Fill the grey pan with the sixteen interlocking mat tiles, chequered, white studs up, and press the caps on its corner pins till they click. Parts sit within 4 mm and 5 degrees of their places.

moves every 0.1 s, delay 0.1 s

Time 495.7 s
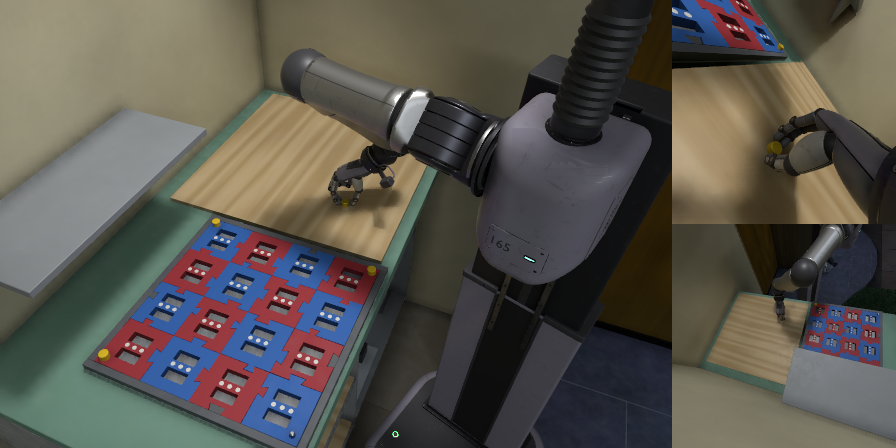C544 R505700480494600495403495522018t513525604i520556605m506555605r492534555e483608453

Rt500505499i499495499m500496499r500500499
Rr500500497
Rt500505499
Rt500502499m500499500r500500498
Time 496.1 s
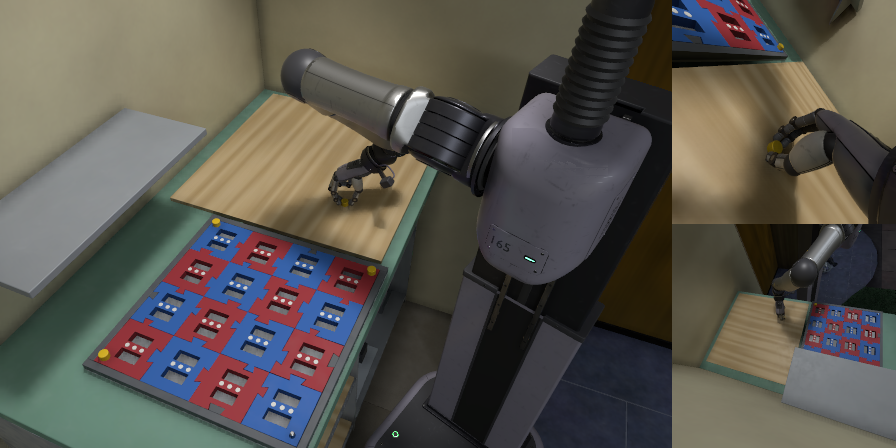C544 R505700480494600495403495522014t513527604i520553605m506553604r492534553e483608453

Rt500503499r500500498
hold
Rr500501498
hold
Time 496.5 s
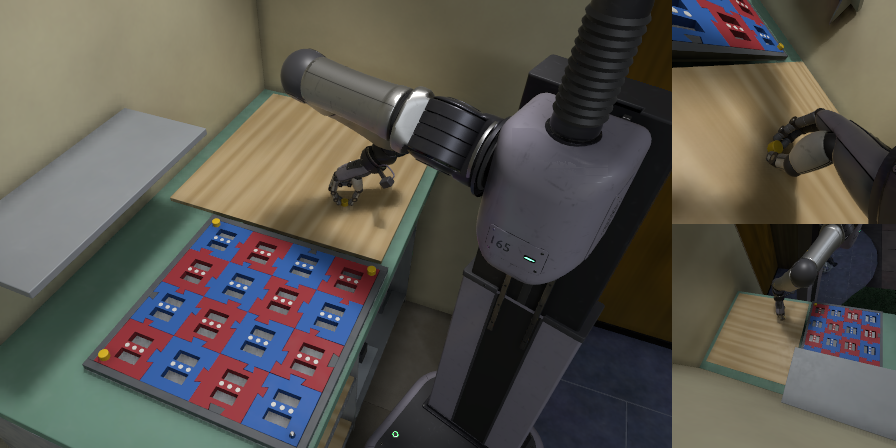C544 R505700480494600495403495522013t513527604i519553605m506552604r491535550e483608453

R499501499
R499499499
R499495500
R499491500
R498487500
R494487498
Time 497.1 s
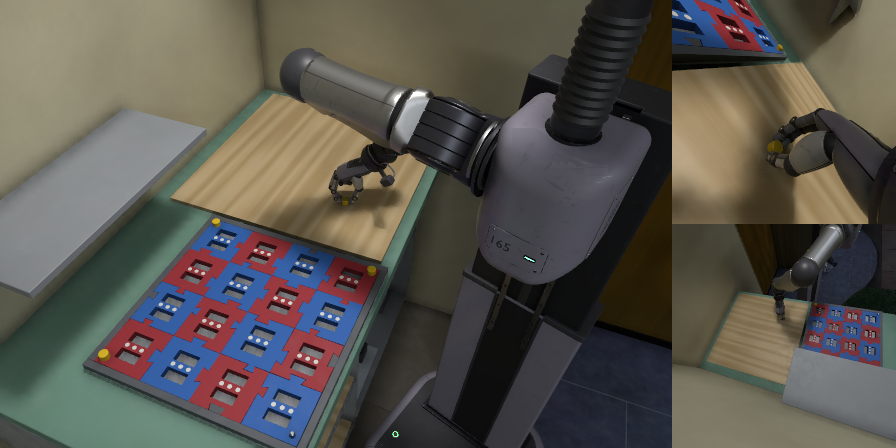C544 R505698480494600495403495522013t513527604i519553605m506552604r491535550e482606451

R487490495
R477494491500499500500m500499500
R467496487500498500500i500498500e492483486
R458496482500497500500e491477482
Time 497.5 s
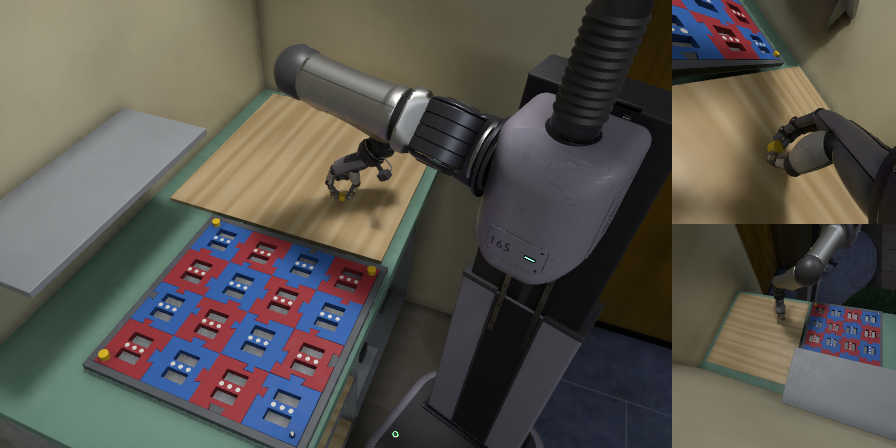C544 R503694478494600495403495522013t513527604i519553605m506552604r491535550e480604448

R451497476500497500500
R447497470500497500500m500498499
R445498465500496500500
R447499461500496500500
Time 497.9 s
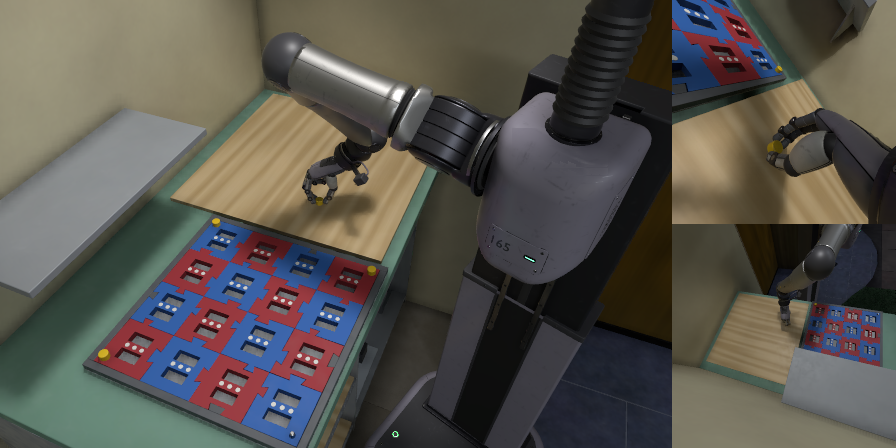C544 R488693472494600495402495519013t513527604i520553605m506552605r491535550e477595441

R450501460500496500500
R454502458500497500500t500502500m500499500
R458502455500497500500
R461501452500496500500e501479479
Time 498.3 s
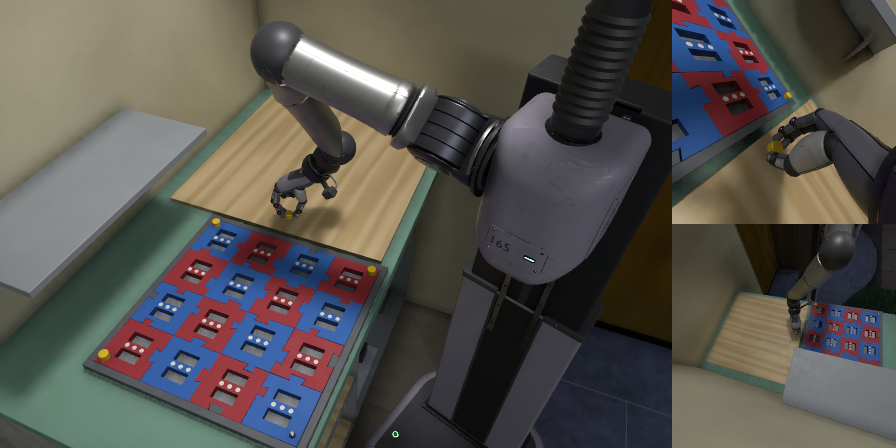C544 R472692459494600495401495515013t513527604i520552605m506552604r491535550e475587432

R464501451500496500500r500500501
R467501451500496500500
R471501450500496500500
R474501447
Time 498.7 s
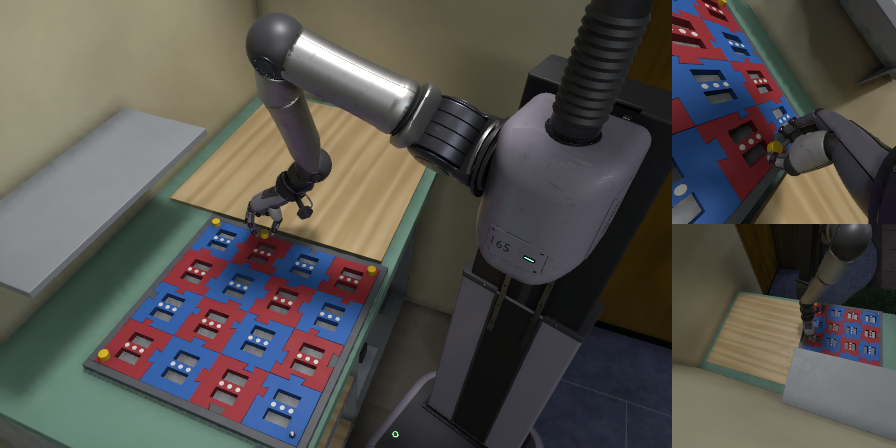C544 R460692443494600495401494511013t513526604i520552605m506552605r491535551e474581425

R478501444500497500500
R482501441500496500500
R485501440500496499500t501504499m499498499
R488501438500496500500i500498499r500500499
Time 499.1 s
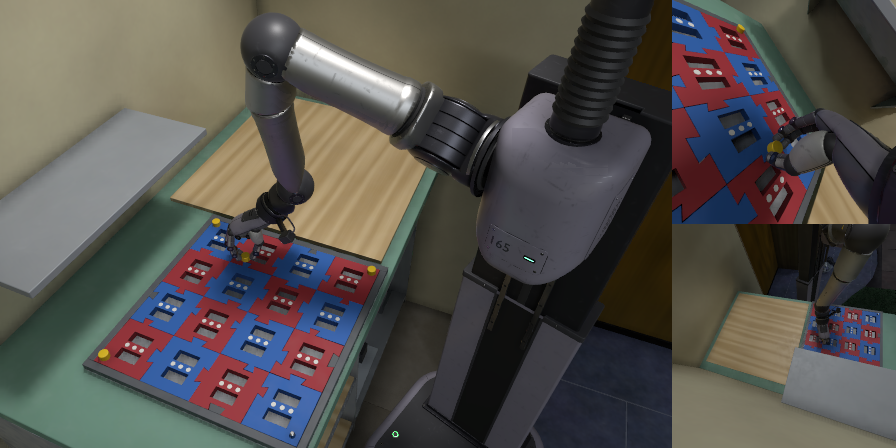C544 R453692423494600495400494507013t513526604i520552605m506552604r491535551e474578414

R491502436500496500500
R495502436500496500500
R500503436500496499500
R504502438500496499500
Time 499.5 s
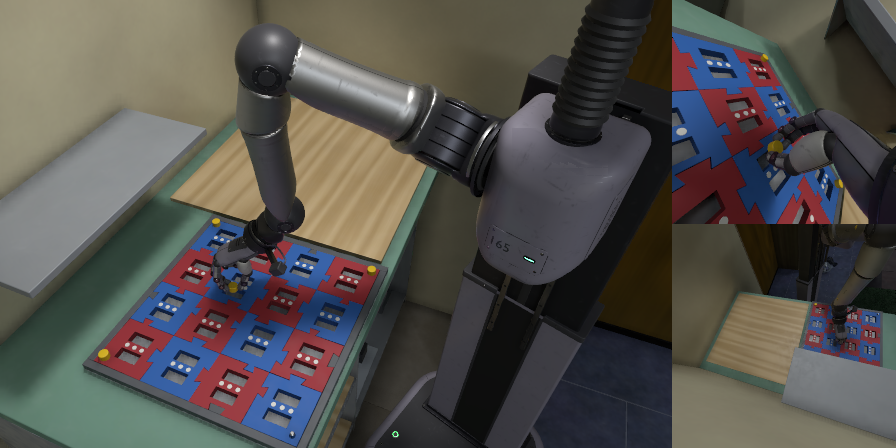C544 R450691403494600495400494502012t513527604i520552605m505551604r491535550e474577400

R507502439
R510501439500497500500
R513501439500496500500
R517502441500496500500
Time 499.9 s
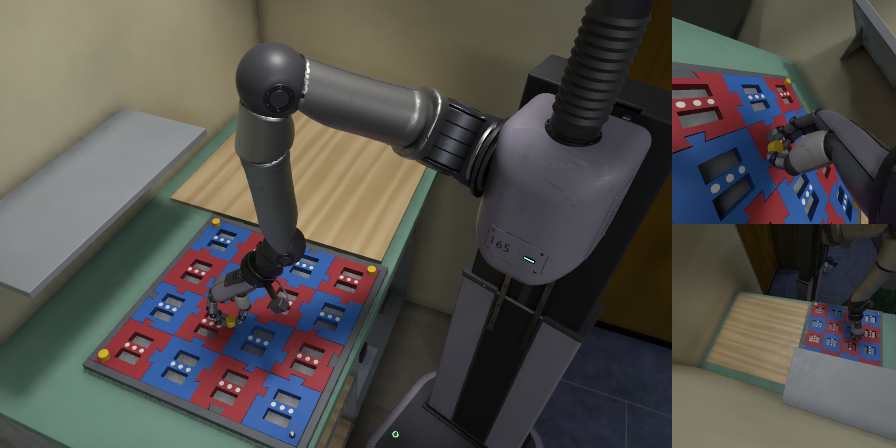C544 R453691383495600495400494499012t513527604i520552605m505551604r491535550e478577385

R521504443499496500500
R525505446499496499500
R529505447500496499500
R531505448500496499500
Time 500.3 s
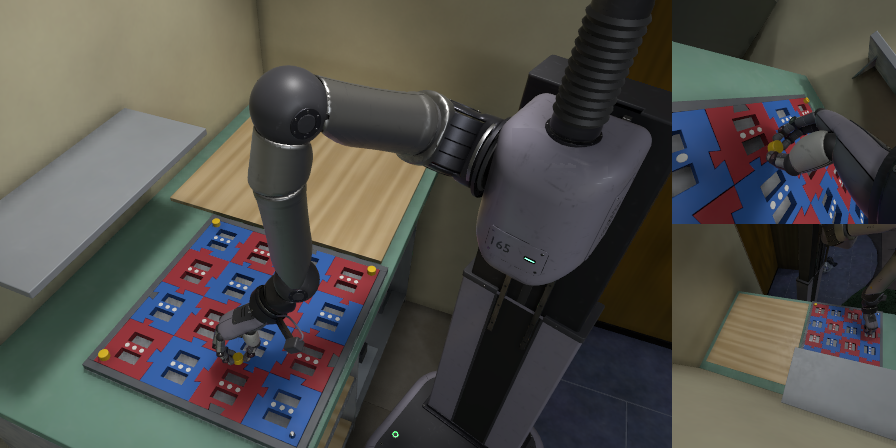C544 R460692364495600494400494494012t513527604i520552605m505551604r491535550e485578372

R534505449500496500500
R535505453500497500500
R536505459500497500500
R534506467500497500500
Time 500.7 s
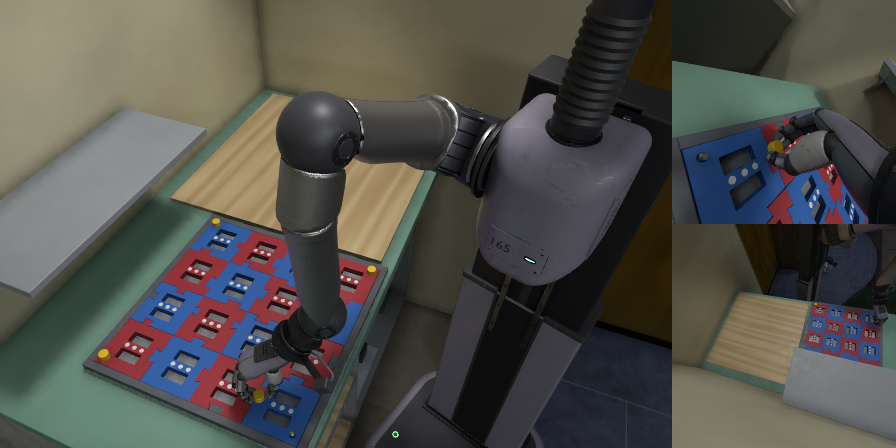C544 R470693350495600494401494491012t513527604i520552605m505551604r491535550e492578363

R529506474
R521506482500498499500
R511507490
R504507496
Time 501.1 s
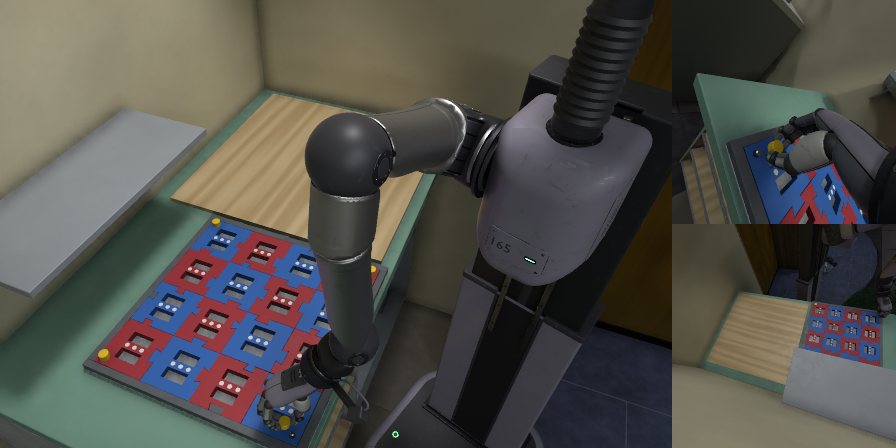C544 R481694340495600494401494488012t513527604i520552605m505551604r491535550e499580355

R501507498
hold
R499504499
hold
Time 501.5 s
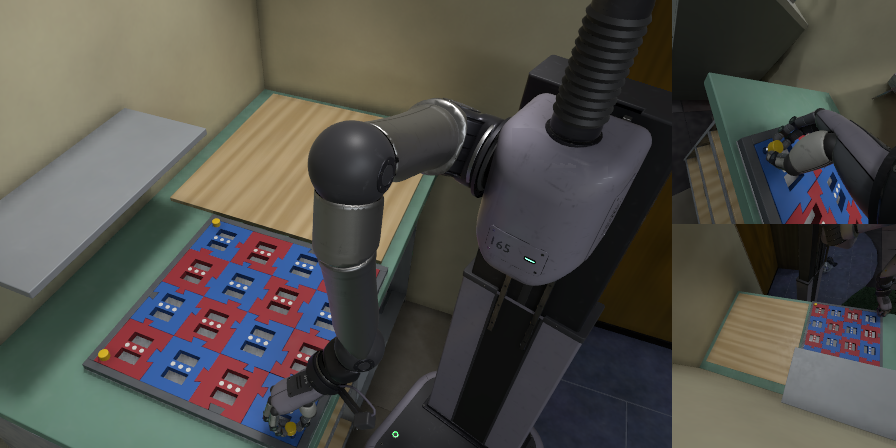C544 R482695340496600494401495487012t513527604i520552605m505551604r491535550e499581355

hold
hold
hold
R500501499500500499500
R500501498501500498500
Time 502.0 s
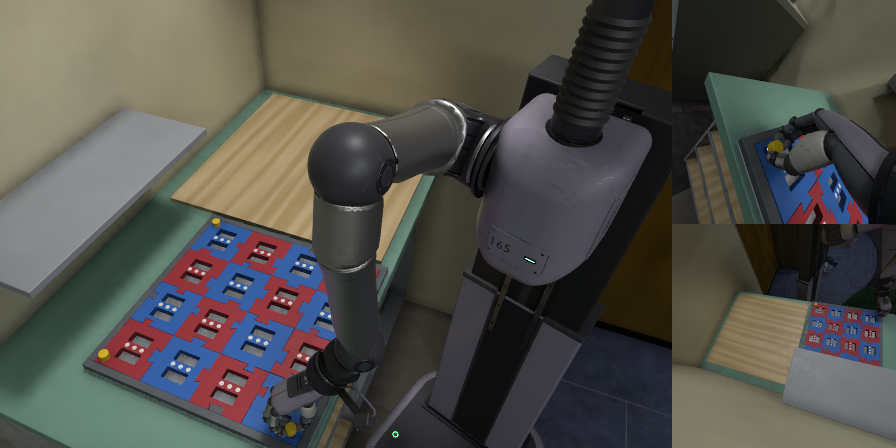C544 R482696340496600494401495487012t513527604i520552605m505551604r491535550e499581355

R500501498501500497500
hold
Rt499503499i499497500m501499500
hold
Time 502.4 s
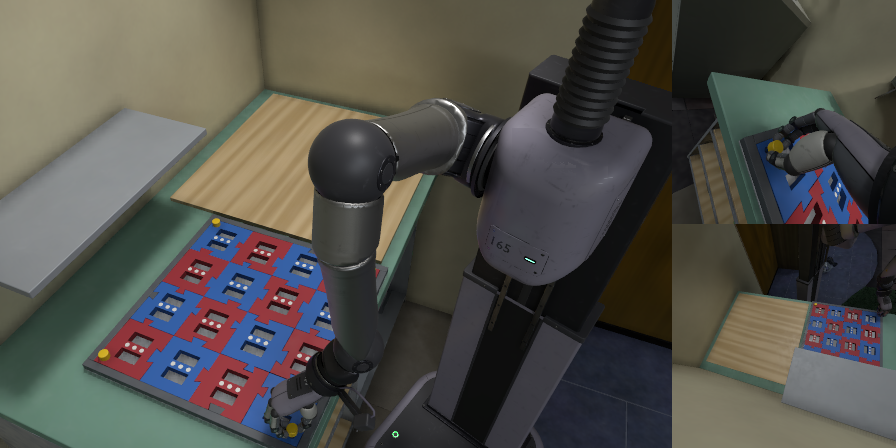C544 R482695339498600495401497487012t513527604i520552605m505551604r491535550e499581355

hold
hold
R499503499t501502500i500499500m500499500
R499505499
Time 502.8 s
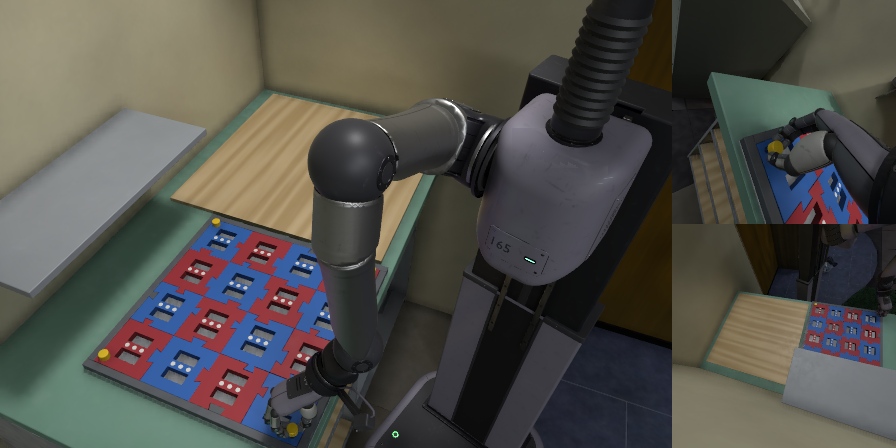C544 R482695339498600495401498487012t512527604i519552605m506551604r491535550e499581355

R499506499
R498507499t501504499i500498499r500500501
R498508499
R498508500
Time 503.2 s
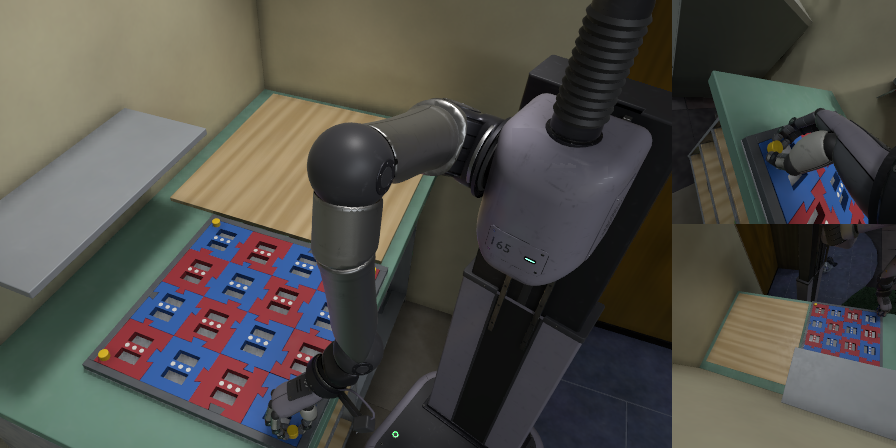C544 R482697339498600495401498487012t513527604i520552605m506551605r491535551e499582355

hold
R499504499
hold
hold
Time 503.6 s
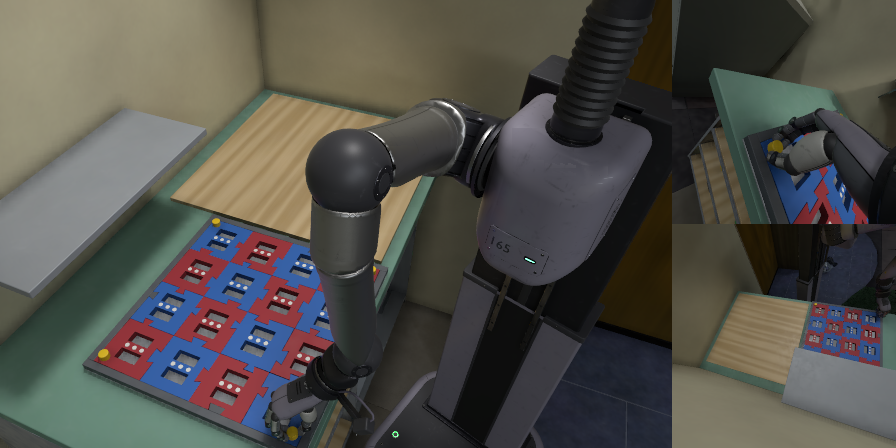C544 R482698339498600495401498487012t513527604i520552605m506551605r491535551e499583354

hold
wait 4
Rt500501500
Rt501500500i500499500m500499500
Rt500498500i500502500m500502500
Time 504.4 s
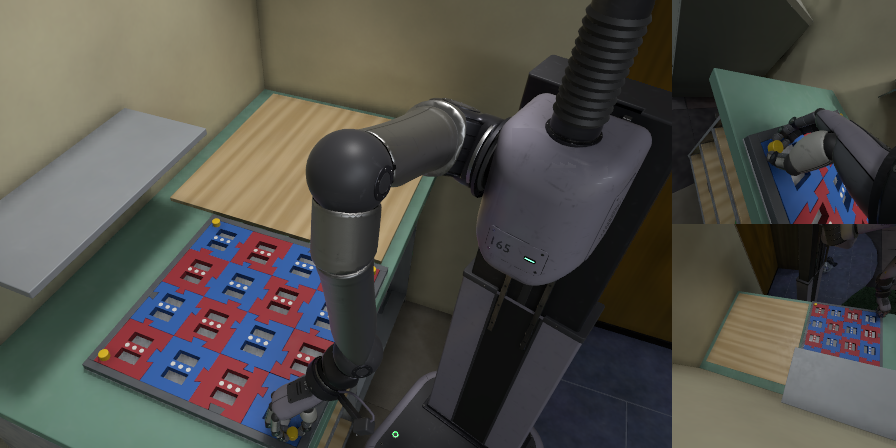C544 R482698339498600495401498487012t513527604i520552605m506551605r491535551e499583354

R499502499t500497500i500503500m500503500
Rt500496500i500504500m500504500
Rt500493500i500507500m500508500r500500501
Rt500494500i500506500r500499503
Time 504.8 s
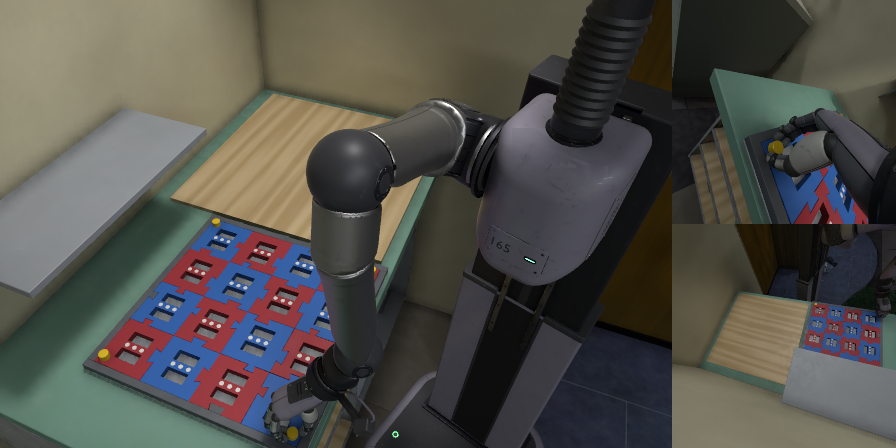C544 R482698339498600495401498487020t513523604i520556605m506555605r491535551e499583354

Rt500495500r500499503
Ri500502500r500499503
hold
R498501499
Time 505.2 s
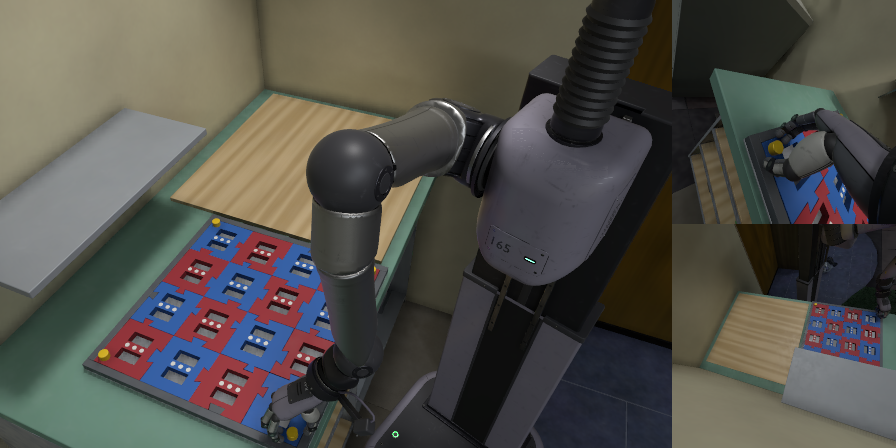C544 R482698339498600495401498487031t513518604i520561605m506561605r492534555e499583354

R498499500
R498497500
R499494500
R499492500499500503500
R500492500498500507500
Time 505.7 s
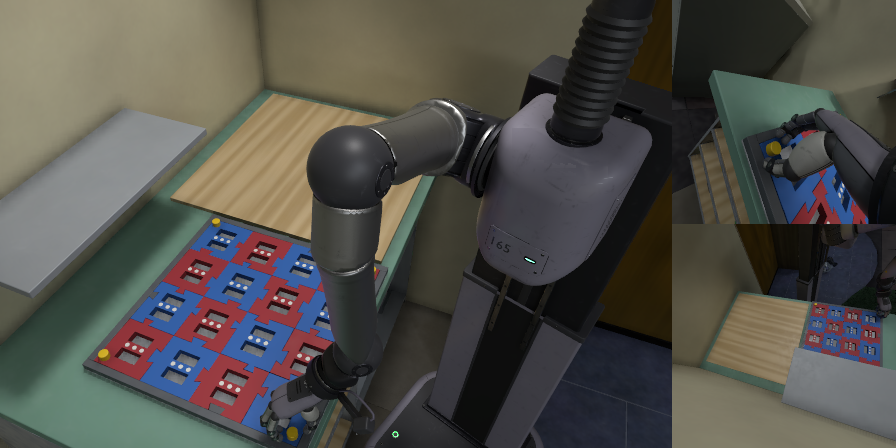C544 R482697339498600495401498487031t513517604i520561605m506561605r491534555e499582355

R501493501497500513500
R501495501496500516500
R501497502495500517500e518510485
R500499502496500515500e512511489
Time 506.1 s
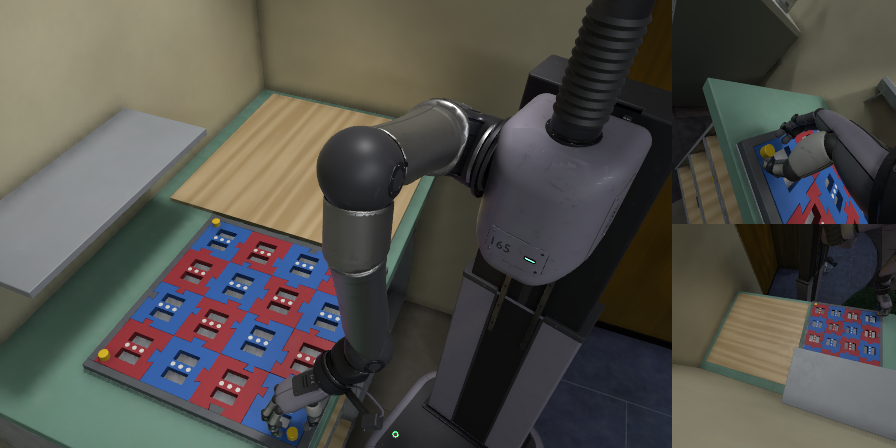C544 R482693339484598492402483488031t513517604i520561605m506561605r491534555e503583351

R500501501497501510500e507509493
Re505504496
R499502499499500502500
hold
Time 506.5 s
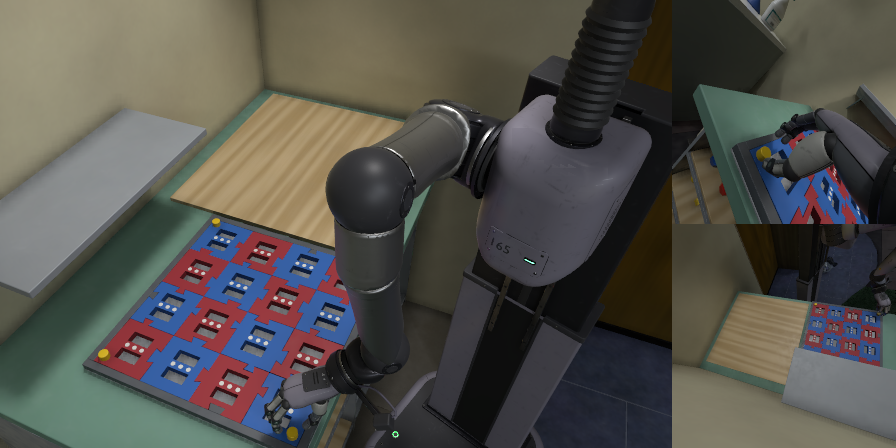C544 R482693340473596489405472489031t513517604i520561605m506561605r491534555e504586350

hold
hold
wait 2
Rt504501501i500504500m500501501
Rt524513498i501517500m500510502r500499506
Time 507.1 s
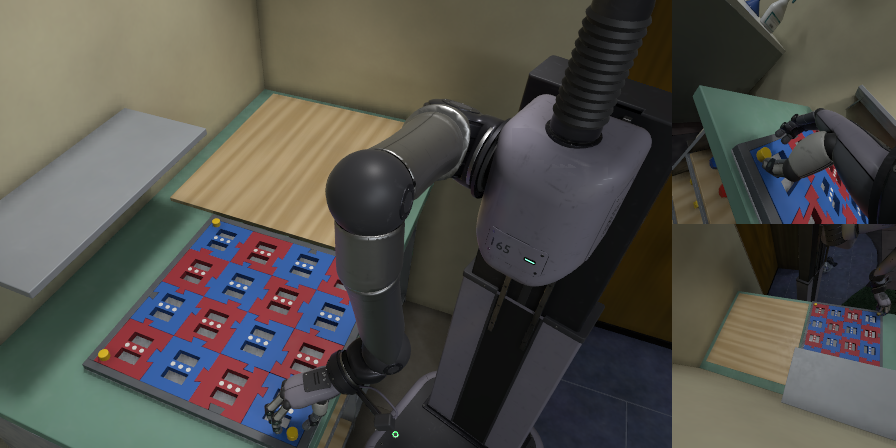C544 R482693339473596488405472489032t514517604i520562605m506561605r491534555e504586350

Rt540531488i502535494m500529503r499507528
Rt539546473i502548481m499553490r496541545
Rt516552464m498553480r494578526
Rt494542469i500519486m498534480r495576499
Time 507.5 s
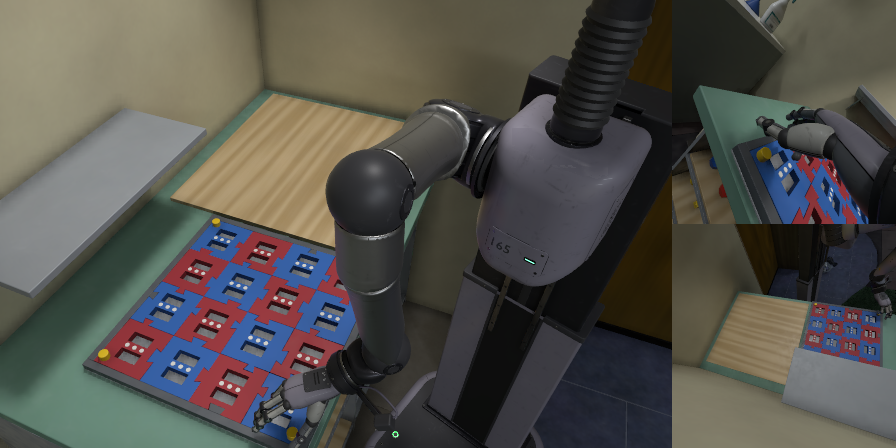C544 R482693339473596488405472489037t561562581i522610591m505614599r488573602e504586350

Rt488524482i500508493
Rt494508494i499501500m499503497
Rt498495504i494482514m499484511r500496503
Rt494483510i491454523m499439515r502459515
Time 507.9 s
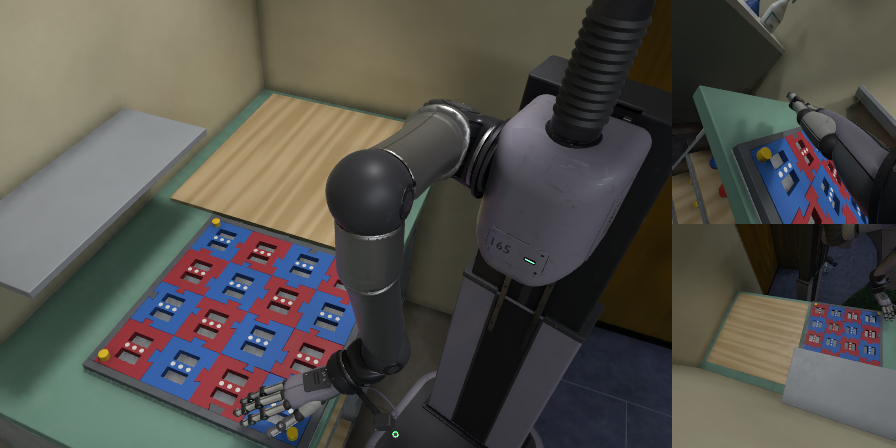C544 R482693339473596488405472489021t550584565i520612590m503623592r485616588e504586350

Rt485471510i494435517m501416487r505425496
Rt475464501i498444505m502435462r506431467
Rt477470495i501468498m502472462r504462458
Rt484480496
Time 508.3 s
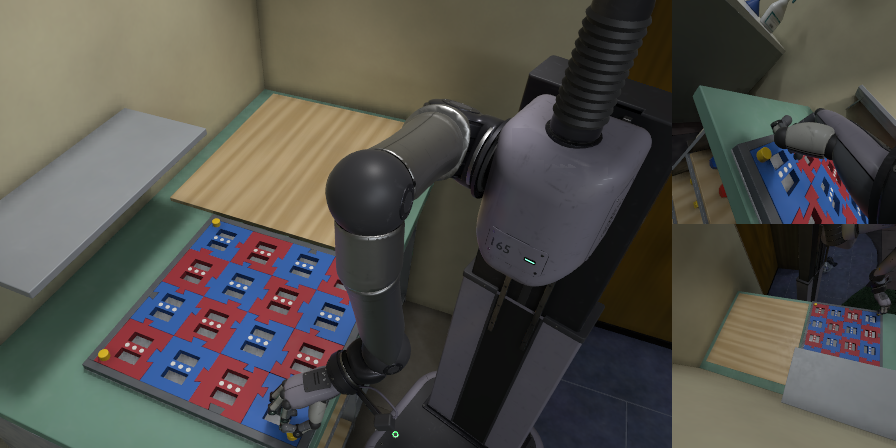C544 R482693339473596488405472489000t527548572i514545606m505538569r491535567e504586350

Rt493491497i500495499m501499494r500498492
Ri500497499r500500495
R499503500t499499499m500500499
R500505500t498498498i500499500
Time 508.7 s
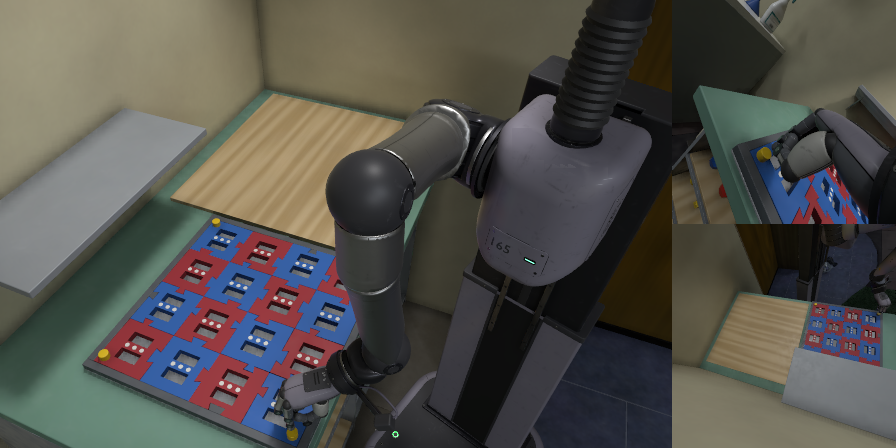C544 R482693339473596488405472489000t520539569i514541605m506537563r492534556e504586350

R500508500
R500509500
R500510500
R499509500
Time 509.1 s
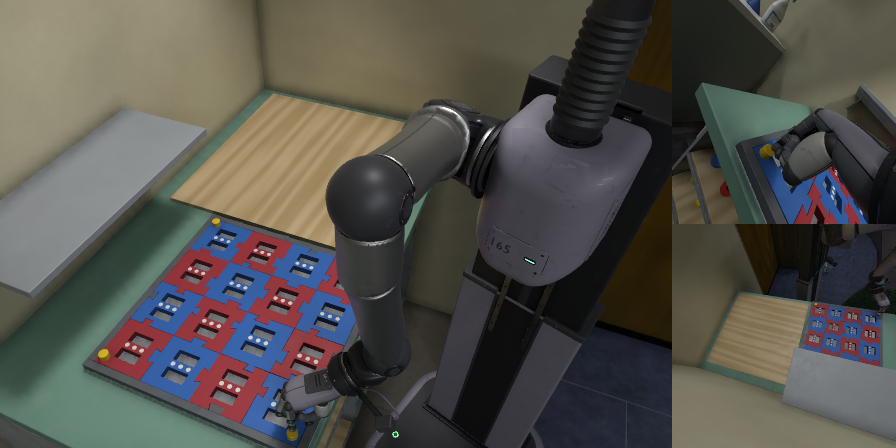C544 R483695339473596488405472489000t518537567i514541605m505537563r492534556e504588349

R499509500
R498508500e498504500
R498509500e494504502
R498510500e491505503
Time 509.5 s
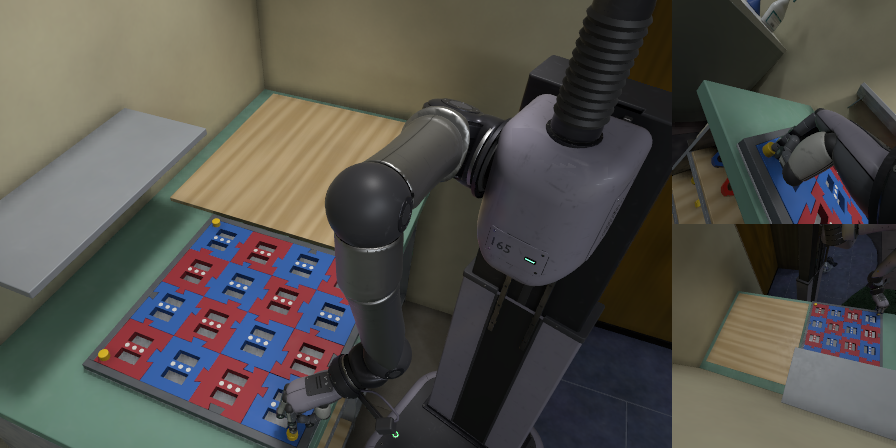C544 R483696340472595488405471489000t518537567i514541605m505537563r492534556e503590349

R498510500e494505502
Re497503501
hold
hold
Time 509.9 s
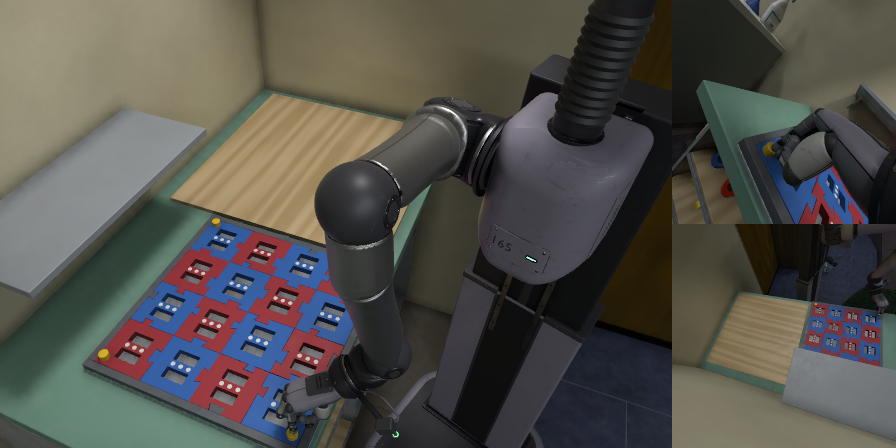C544 R483696340472595488405471489000t518537567i514540605m505537563r492534556e500591350

hold
hold
R499506500
R499502500
R499498500501500497500
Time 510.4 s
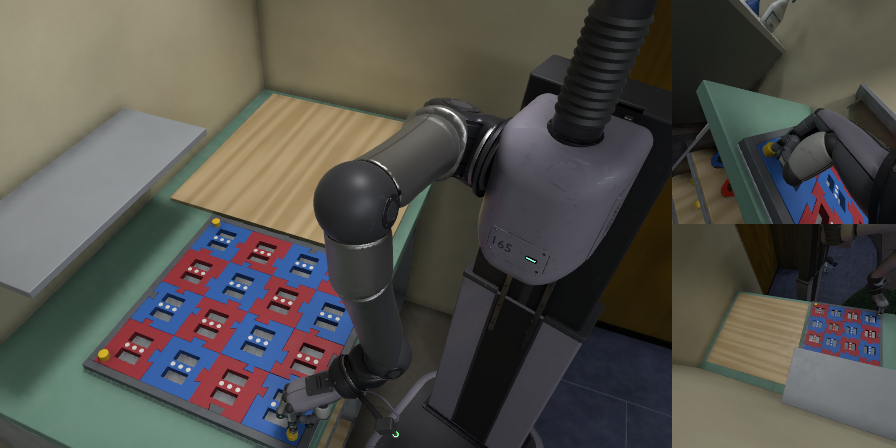C544 R483696340472595488405471489000t518537567i514541605m505537563r492534556e500591351

R498495499502500495500i500499500
R497494499504500492500
R496494498506500488500
R495497498507501484500
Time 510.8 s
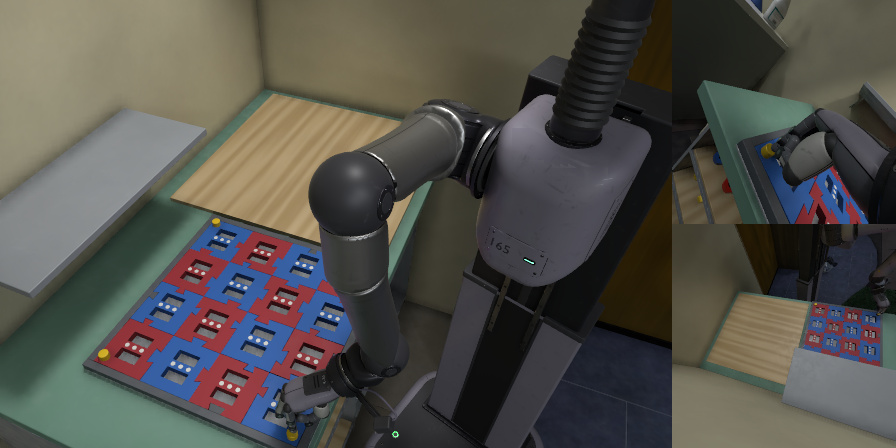C544 R483695340478597491404477488000t518537567i515540604m505537563r492534556e498586353

R493499497507501483500
R493501497506500485500
R494502498505500488500
R496502498503500492500
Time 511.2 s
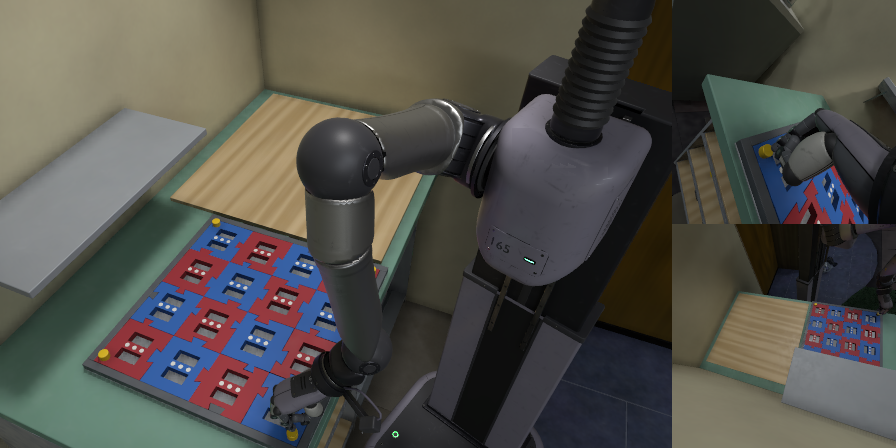C544 R482694339495600498401495488000t518537567i515540604m505537563r492534556e495580359

hold
hold
hold
hold
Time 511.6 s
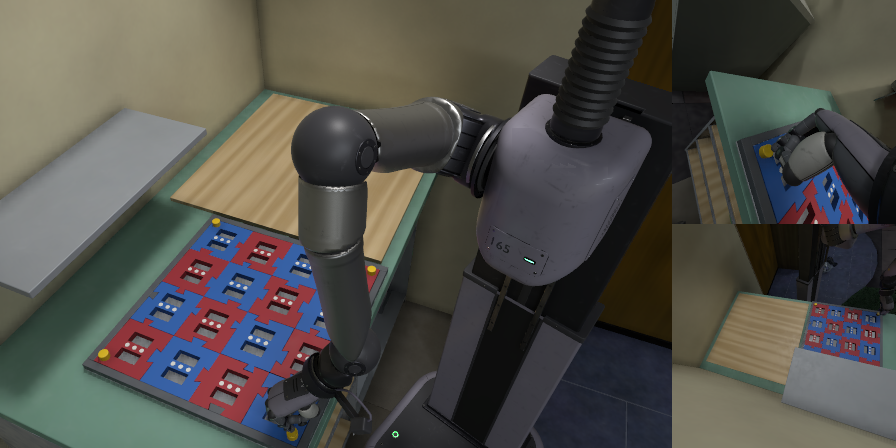C544 R482694339500600500401500487000t518537567i515540604m505537563r492534556e495580359

Rt500501502i500503501
Rt499500513i499515504m499500510
Rt497486531i501532503m499512529
Rt495461534i504538501m499531539
Rt496457521i504532497m501548530
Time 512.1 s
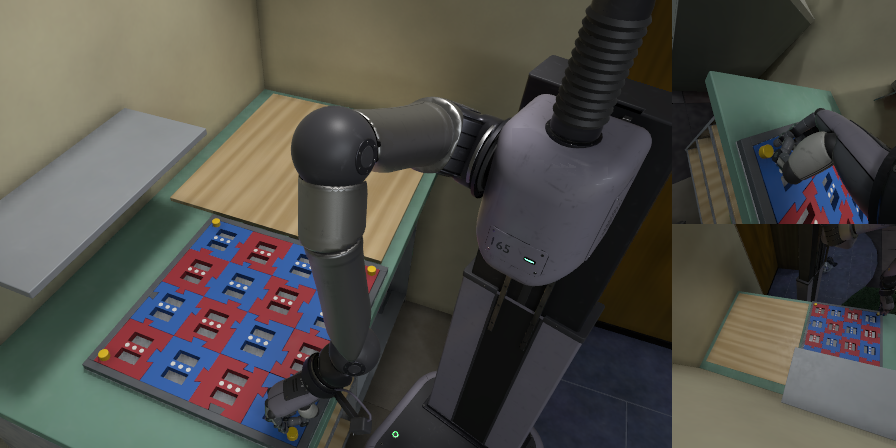C544 R482694339500600500401500488008t516531591i514562608m504541584r492534556e495580359

Rt498467505i505520496m501536513
Rt499484498m501522501
Rm500510499
hold
